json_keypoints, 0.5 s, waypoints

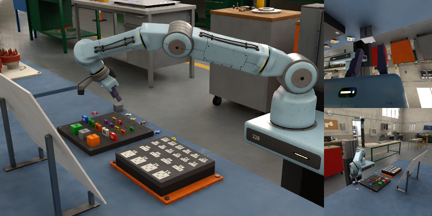R 487 -471 60, -48 6 -88, -14 -99 1, 35. Base. Camera 1204 792 537, -56 -75 -35, -80 60 -2
{"arm": {"points": [544.5, -478.7, 165.0, 491.0, -444.1, 59.7, 483.4, -498.6, 60.0]}, "base": [0.0, 0.0, 0.000]}

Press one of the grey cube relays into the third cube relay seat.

{"arm": {"points": [544.6, -476.1, 155.4, 492.6, -441.6, 49.2, 485.0, -496.0, 49.5]}, "base": [0.0, 0.2, 0.000]}
